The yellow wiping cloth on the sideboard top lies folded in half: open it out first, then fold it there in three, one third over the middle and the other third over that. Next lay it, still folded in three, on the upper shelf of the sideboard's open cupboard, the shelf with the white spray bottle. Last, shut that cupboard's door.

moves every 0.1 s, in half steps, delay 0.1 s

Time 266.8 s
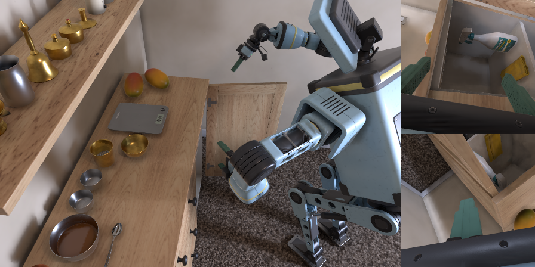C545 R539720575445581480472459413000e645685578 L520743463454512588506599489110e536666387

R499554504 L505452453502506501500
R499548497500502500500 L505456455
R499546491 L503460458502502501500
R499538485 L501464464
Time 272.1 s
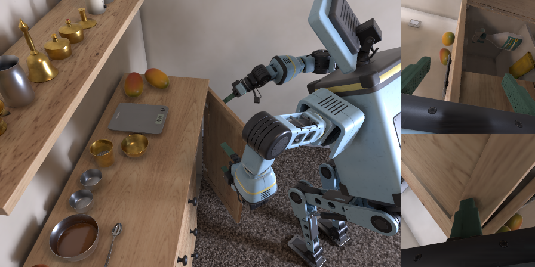C545 R523737535421559483475445420000e640703569 L522727446458510590505599491110e542644391

R480500490500500511500
R480500490500500511500
R478500490500500511500
R478500490500498511500
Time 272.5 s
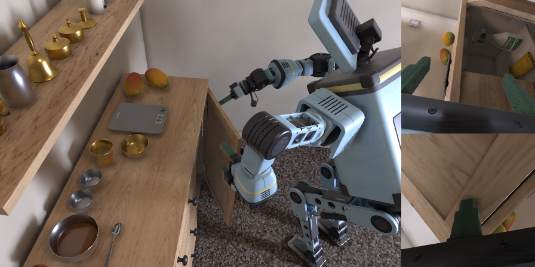C545 R519737533417553484480444420000e638705566 L521727446458510590505599491110e542644391

R479500492500498511500
R481502495499500513500
R480500497499500513500
R480500497500498511500
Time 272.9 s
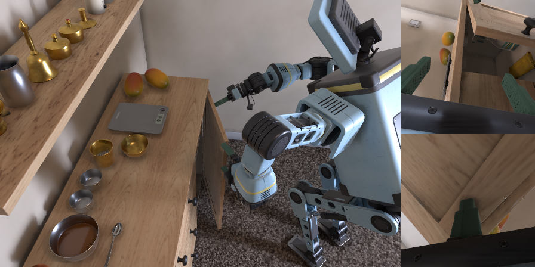C545 R515737532413545483486442420000e637708563 L522727446458510590505599491110e542644391

R480500497500498511500
R482500495499500508500
R484500496499500508500
R486500497499500508500
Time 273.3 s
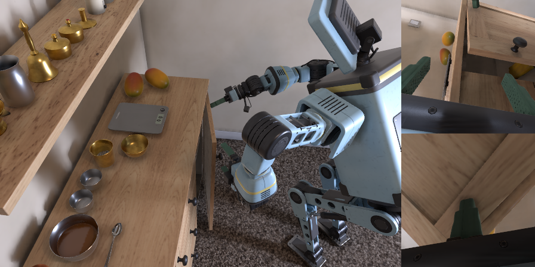C545 R511737531410540482490441420000e635709560 L521727446458510590505599491110e542644391

R489500500500500506500
R489500500500500506500
R492500499500500504500
R494500498500498504500
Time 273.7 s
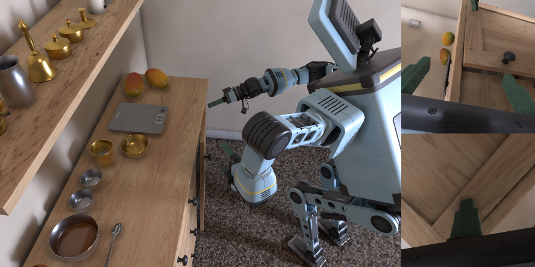C545 R508737530408535482493440420000e634710557 L521727446458510590505599491110e542644391

R496500500
R497500503501500503500
hold
hold
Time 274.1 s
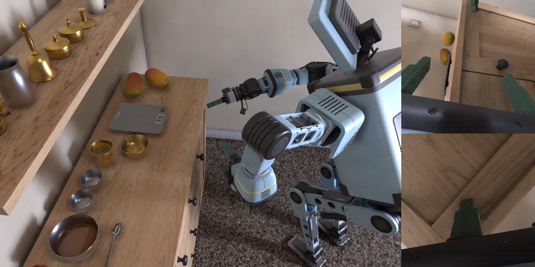C545 R508737531408533481495441420000e633710557 L521727446458510590505599491110e542644391

R500500500
hold
R500500500500500500540
R509498504500500500540
R519496505501500498540
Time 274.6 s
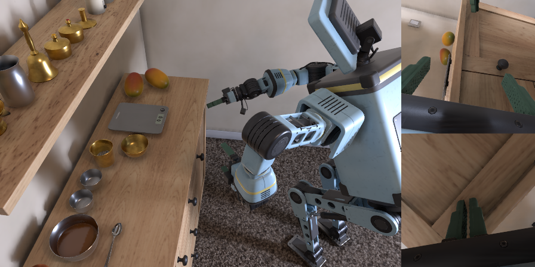C545 R508737531408533481495441420020e634711557 L521727446458510590505599491110e542644391

R529492507499500497540
R538488508500500496540
R548486510502500494540
R554482510503500493540
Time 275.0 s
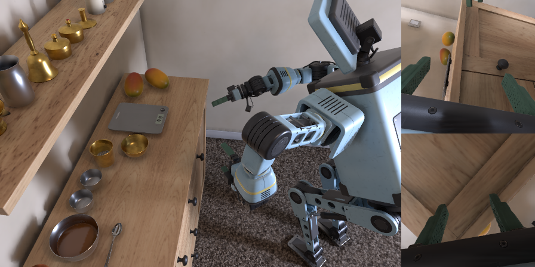C545 R515735533408536482493441420071e639713562 L521727446458510590505599491110e542644391

R556476511502500490532
R556472511502498490500
R555470508502498490500
R555466508504498489500
